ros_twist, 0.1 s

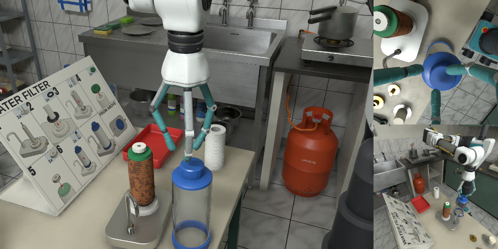R 394 144 241, 0 0 -100, -99 12 0, 39, tips 0 -27 198, 21 12 198, -22 13 198. Camera 229 685 618, 25 -83 -49, -96 -29 0

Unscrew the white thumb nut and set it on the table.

twist: {linear: {x: 0.050, y: -0.015, z: 0.010}, angular: {x: 0.00, y: 0.01, z: -0.62}}
gripper: {position: 0.054}
thumb: {thumb_x: 0.000, thumb_y: 0.000, thumb_z: 0.000}
index: {index_x: 0.000, index_y: 0.000, index_z: 0.000}
middle: {middle_x: 0.000, middle_y: 0.000, middle_z: 0.000}
